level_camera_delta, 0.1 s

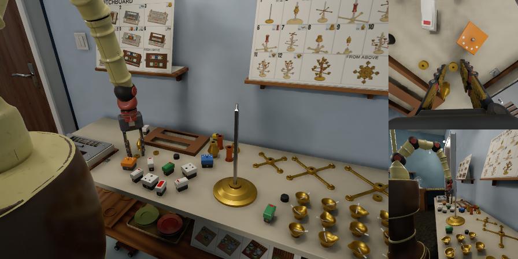R -280 570 946, 0 100 0, -94 0 -35, 38. Base. Camera 593, -2 45 89, 100 5 0

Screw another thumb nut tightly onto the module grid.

R500500500500500500477 B500500500
